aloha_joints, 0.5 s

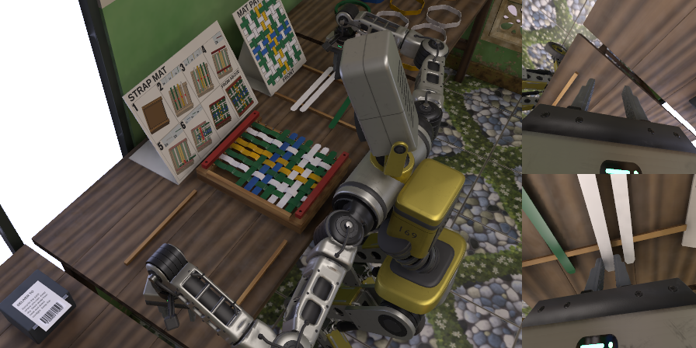R joints 87 75 -80 81 -92 97 -85, 435 -494 36, 0 0 -100, 100 2 0, 18. L joints 110 105 -85 104 91 -115 -62, 257 537 106, 0 0 -100, 88 48 0, 50. Torso joints 237. Base. Camera -202 878 1206, 38 -53 -76, -82 -58 0
[1.916, 1.827, -1.478, 1.815, 1.594, -2.008, -1.077, 0.45, 1.520, 1.303, -1.391, 1.411, -1.604, 1.693, -1.489, 0.17, 0.237, 0.000, 0.000, 0.000]

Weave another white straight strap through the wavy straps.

[1.916, 1.827, -1.478, 1.815, 1.594, -2.008, -1.077, 0.45, 1.546, 1.232, -1.352, 1.564, -1.579, 1.764, -1.264, 0.13, 0.237, 0.000, 0.000, 0.000]
